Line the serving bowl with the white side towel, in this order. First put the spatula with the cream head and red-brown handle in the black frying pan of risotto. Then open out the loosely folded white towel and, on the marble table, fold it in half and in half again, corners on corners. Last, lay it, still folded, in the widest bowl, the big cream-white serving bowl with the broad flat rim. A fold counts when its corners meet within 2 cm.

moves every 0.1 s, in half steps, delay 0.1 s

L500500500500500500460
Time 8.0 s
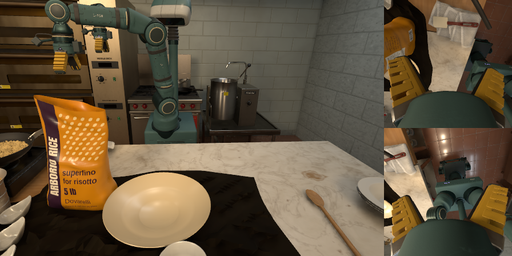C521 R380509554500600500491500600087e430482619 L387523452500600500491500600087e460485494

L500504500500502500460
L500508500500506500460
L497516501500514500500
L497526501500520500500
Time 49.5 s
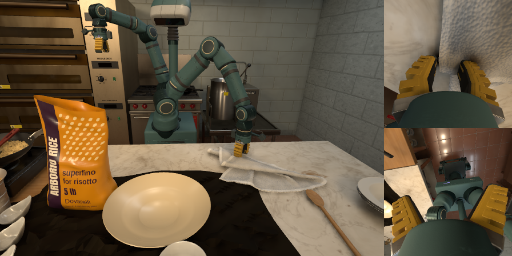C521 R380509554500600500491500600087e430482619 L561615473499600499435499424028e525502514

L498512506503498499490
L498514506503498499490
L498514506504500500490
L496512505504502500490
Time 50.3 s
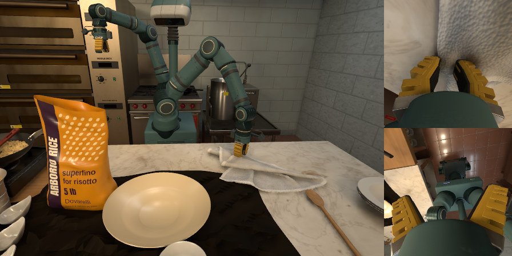C521 R380509554500600500491500600087e430482619 L560615473499600498436498423013e525502514

hold
L504500506504502500500
L510486508
L516464508503504499500
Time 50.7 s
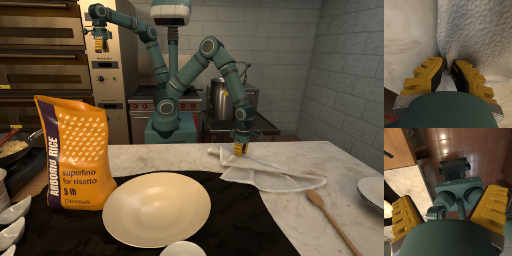C521 R380509554500600500491500600087e430482619 L561614473499600499436498424010e524501515

L523442511503508499500
L537428516503512499500
L551424522500516500500
L562426528500522500500
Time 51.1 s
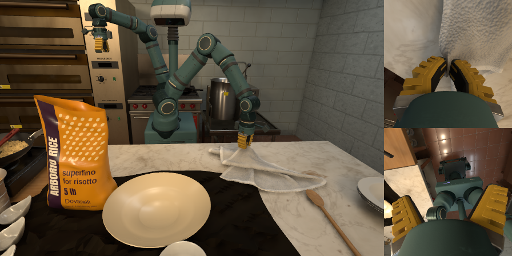C521 R380509554500600500491500600087e430482619 L569599477499600500429500429007e521497521

L570432536500526500500
L577444539500528500500
L585458542500530500500
L588484543500530500500
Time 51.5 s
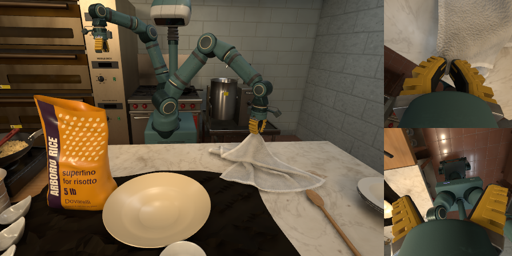C521 R380509554500600500491500600087e430482619 L583587484500600500418500443007e525500530

L591508546500530500493
L593526547500532500500
L574528535500524500500
L536516518501512498500
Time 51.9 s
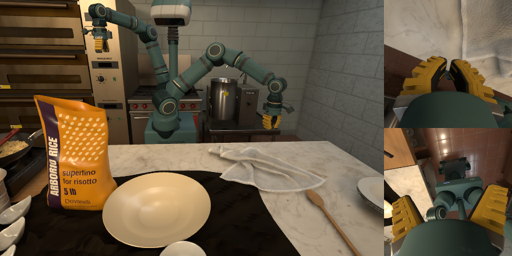C521 R380509554500600500491500600087e430482619 L603589495499600500407499464005e537513537

hold
hold
hold
hold
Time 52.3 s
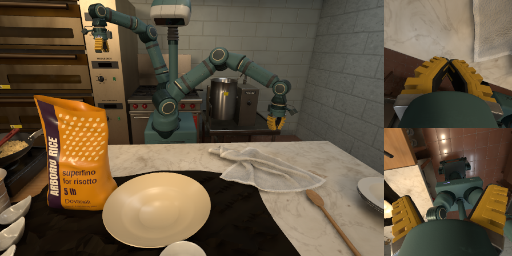C521 R380509554500600500491500600087e430482619 L605590496500600500406500467000e537514537

L504494501
L507484503
L513466505
L510452506
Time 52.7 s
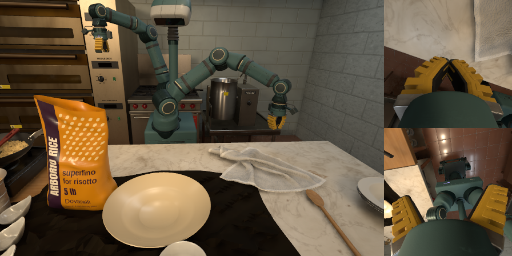C521 R380509554500600500491500600087e430482619 L607587496500600500406500467000e537513537

L492452503500502500500
L470462499
L445488493500504500500
L424514492500506500500
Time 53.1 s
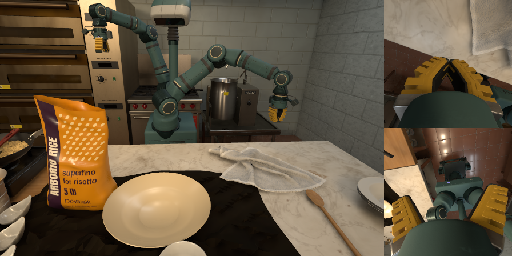C521 R380509554500600500491500600087e430482619 L603579496500600500405500468000e531507538

L409530490499506502500
L406536489499504502500
L407534490500506500500
L405532491500506500540
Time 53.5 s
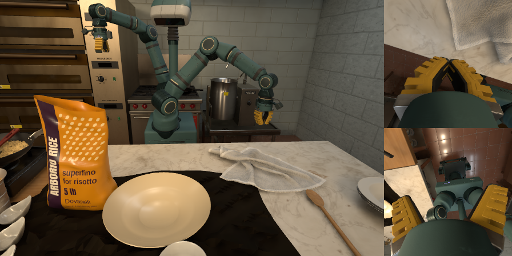C521 R380509554500600500491500600087e430482619 L583586494500600500404500472000e521498539

L402524492500506500500
L400514491499508502500
L400506491499508502500
L402502492499506502500
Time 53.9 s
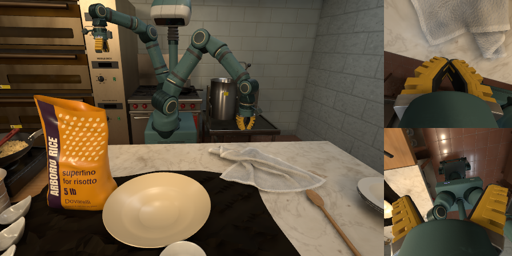C521 R380509554500600500491500600087e430482619 L561590492500600500403500477004e509490537

L405500491499506502500
L413500492500506500500
L438500495500504500500
L460498497499504502500
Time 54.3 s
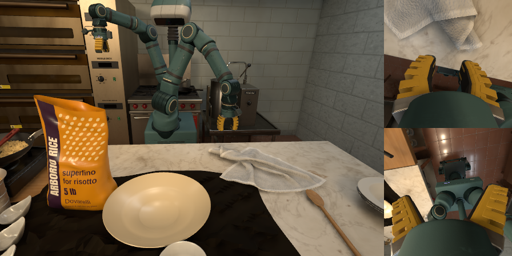C521 R380509554500600500491500600087e430482619 L540590490501600500402501482042e498484536

L482498497
hold
hold
L500500500
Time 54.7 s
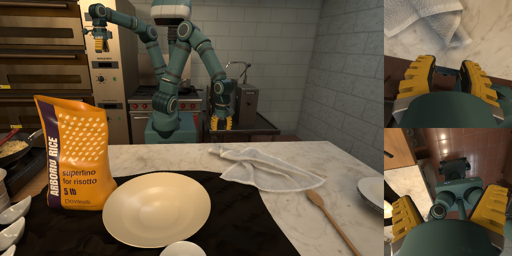C521 R380509554500600500491500600087e430482619 L538590490500600500401500483042e497484536

L502500501500498500500
L513502501500494500500
L526506499500490500500
L548512499500482500500
L566516500500474500500
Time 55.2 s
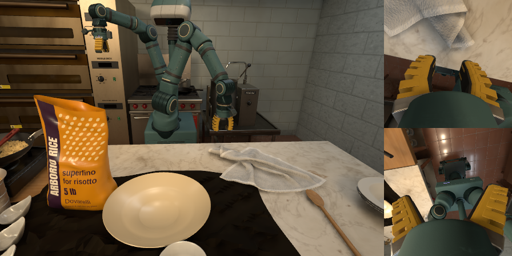C521 R380509554500600500491500600087e430482619 L542591490500600500403500477042e500485534

L577518500500470500500
L582520500500466500500
L585520501500464500500
L584520500501466498500
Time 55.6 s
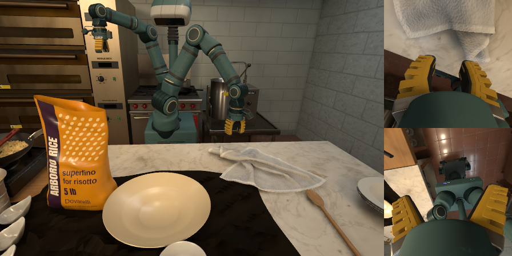C521 R380509554500600500491500600087e430482619 L559595490499600500411499454042e513491530

L581520502501468498500
L571518500501472498500
L554512500501478498500
L534508500500486500500
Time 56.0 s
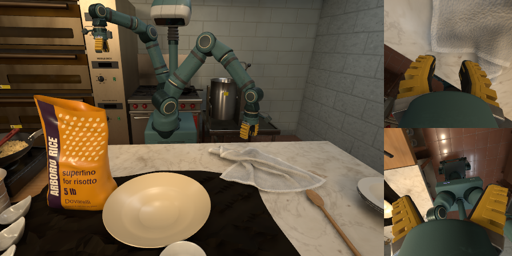C521 R380509554500600500491500600087e430482619 L576600490499600500424500435042e523499528

L517504500498494499500
L504500500499498497500
hold
hold
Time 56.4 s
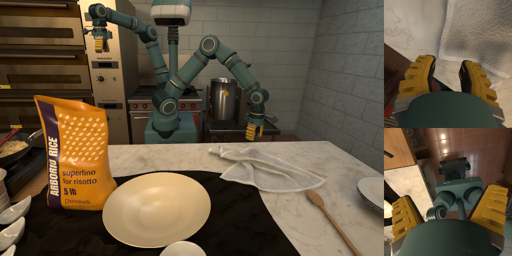C521 R380509554500600500491500600087e430482619 L579600490500600500427500432042e524500528

L499518504500500500503
L496536509
L494550510
L494556510
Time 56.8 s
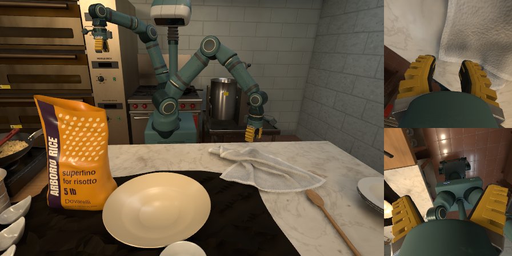C521 R380509554500600500491500600087e430482619 L578605492500600500427500432046e527502529

L494552509
L499538504
L498524499
L497516501500500500483
